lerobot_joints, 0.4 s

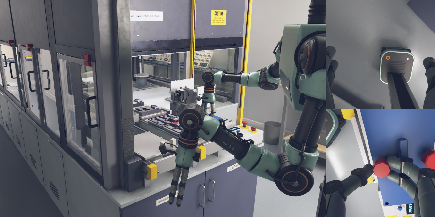R joints 7 54 78 54 -90 34, 432 -577 285, -1 0 -100, 71 -70 -1, 18, tips 0 -18 145, 12 18 147, -12 16 146. L joints 2 -2 120 -3 -114 89, 428 230 310, 13 1 -99, 2 -100 0, 126, tips 0 75 145, 12 -74 147, -12 -74 147. Torso joints 931. Base. Camera 278 989 798, 25 -92 -29, -97 -26 0
{"right_j1.pos": 7.5, "right_j2.pos": 54.2, "right_j3.pos": 77.6, "right_j4.pos": 53.7, "right_j5.pos": -90.3, "right_j6.pos": 34.3, "right_grip.pos": 14, "right_thumb_x.pos": 0.0, "right_thumb_y.pos": -18.1, "right_thumb_z.pos": 145.2, "right_index_x.pos": 11.5, "right_index_y.pos": 17.7, "right_index_z.pos": 146.8, "right_middle_x.pos": -11.5, "right_middle_y.pos": 16.4, "right_middle_z.pos": 146.3, "left_j1.pos": 2.1, "left_j2.pos": -2.3, "left_j3.pos": 119.8, "left_j4.pos": -2.8, "left_j5.pos": -114.4, "left_j6.pos": 89.5, "left_grip.pos": 100, "left_thumb_x.pos": 0.0, "left_thumb_y.pos": 75.1, "left_thumb_z.pos": 145.4, "left_index_x.pos": 11.5, "left_index_y.pos": -74.1, "left_index_z.pos": 146.5, "left_middle_x.pos": -11.5, "left_middle_y.pos": -74.1, "left_middle_z.pos": 146.5, "t1.pos": 930.9, "forward.pos": 0.0, "left.pos": 0.0, "turn_left.pos": 0.0}

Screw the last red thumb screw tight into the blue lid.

{"right_j1.pos": 7.8, "right_j2.pos": 53.9, "right_j3.pos": 77.3, "right_j4.pos": 53.5, "right_j5.pos": -90.3, "right_j6.pos": 83.6, "right_grip.pos": 3, "right_thumb_x.pos": 0.0, "right_thumb_y.pos": -6.0, "right_thumb_z.pos": 140.2, "right_index_x.pos": 11.5, "right_index_y.pos": 6.2, "right_index_z.pos": 142.8, "right_middle_x.pos": -11.5, "right_middle_y.pos": 7.9, "right_middle_z.pos": 143.3, "left_j1.pos": 2.2, "left_j2.pos": -2.3, "left_j3.pos": 119.7, "left_j4.pos": -2.8, "left_j5.pos": -114.4, "left_j6.pos": 89.5, "left_grip.pos": 100, "left_thumb_x.pos": 0.0, "left_thumb_y.pos": 75.2, "left_thumb_z.pos": 145.4, "left_index_x.pos": 11.5, "left_index_y.pos": -74.1, "left_index_z.pos": 146.5, "left_middle_x.pos": -11.5, "left_middle_y.pos": -74.1, "left_middle_z.pos": 146.5, "t1.pos": 930.9, "forward.pos": 0.0, "left.pos": 0.0, "turn_left.pos": 0.0}
